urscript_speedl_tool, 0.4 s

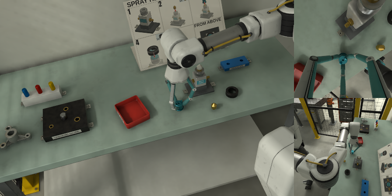R 19 897 794, 0 100 0, 56 0 -83, 24, tips 0 -18 198, 16 9 199, -16 9 199. Base. Camera 1769, -8 73 68, 99 12 0

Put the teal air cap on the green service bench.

speedl(in_tool([0.003, -0.002, 0.001, 0.00, 0.00, 0.00]), a=5)
rq_move(255)
set_thumb([0.000, 0.000, 0.000])
set_index([-0.002, 0.001, -0.001])
set_middle([0.000, 0.000, 0.000])
set_base([0.000, 0.000, 0.000])
